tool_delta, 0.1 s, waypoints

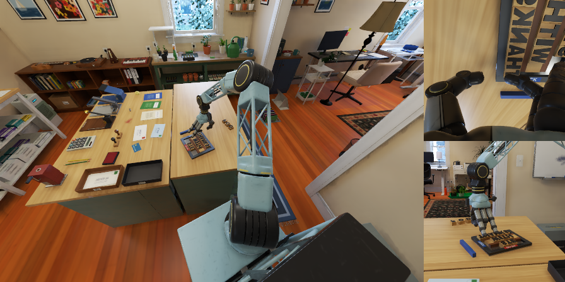R -60 791 849, -3 100 -2, -87 -4 -49, 39, tips 0 -33 158, 30 121 160, 0 30 160, -30 122 159. Camera 846, 0 74 68, 100 0 0

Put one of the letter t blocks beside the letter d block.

R493532506503500499501t500499500i500504496m500499500r500504497
